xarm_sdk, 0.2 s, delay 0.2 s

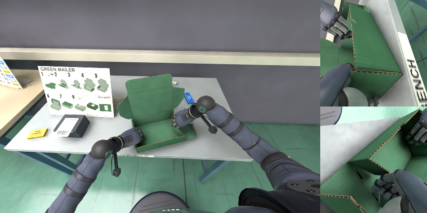R 481 -215 60, 45 -29 -85, -10 92 -37, 67, tips 15 5 125, 21 87 125, 4 88 126, -12 85 122, -27 86 109. L 451 72 19, 53 6 -84, -20 98 -6, 4, tips 13 -48 122, 21 -66 124, 4 -69 124, -13 -71 121, -27 -73 109. Base. Head -10 48. Camera 125 -14 623, 66 -12 -74, -17 -98 0
right.set_servo_cartesian([480.5, -214.8, 59.7, -156.2, 22.6, -164.1])
right.set_gripper_position(592)
right.move_thumb(15.0, 5.4, 124.8)
right.move_index(20.8, 87.0, 125.5)
right.move_middle(3.9, 87.7, 125.5)
right.move_ring(-12.0, 85.0, 121.6)
right.move_little(-27.4, 86.3, 109.2)
left.set_servo_cartesian([451.5, 72.2, 19.2, -176.1, 32.4, -166.1])
left.set_gripper_position(35)
left.move_thumb(12.7, -48.2, 122.5)
left.move_index(20.7, -65.7, 123.9)
left.move_middle(3.8, -68.7, 123.8)
left.move_ring(-13.1, -70.6, 121.2)
left.move_little(-27.1, -73.0, 109.4)
base.move(0.0, 0.0, 0.0)
head.move(-10.0, 48.1)

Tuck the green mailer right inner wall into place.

right.set_servo_cartesian([481.3, -209.5, 62.4, -157.4, 22.5, -164.5])
right.set_gripper_position(585)
right.move_thumb(14.9, 4.8, 123.7)
right.move_index(20.9, 86.2, 125.4)
right.move_middle(3.9, 85.7, 125.5)
right.move_ring(-12.0, 82.2, 121.6)
right.move_little(-27.4, 83.4, 109.3)
left.set_servo_cartesian([451.4, 73.1, 6.6, -176.5, 32.7, -166.8])
left.set_gripper_position(0)
left.move_thumb(19.2, -77.6, 105.5)
left.move_index(20.0, -52.2, 120.4)
left.move_middle(4.1, -64.4, 122.5)
left.move_ring(-12.7, -66.2, 120.3)
left.move_little(-27.2, -73.5, 109.4)
head.move(-9.9, 48.0)
